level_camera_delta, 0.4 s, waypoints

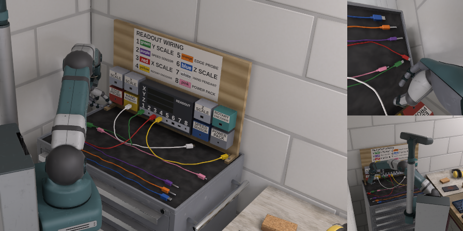R -230 1026 1922, 60 79 15, -80 56 23, 19, tips 11 8 124, 21 43 118, 5 40 64. Base. Camera 1118, 3 48 88, 100 -6 0

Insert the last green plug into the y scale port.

R474509488477457493499t501501500i500501500m500500501 B500500500
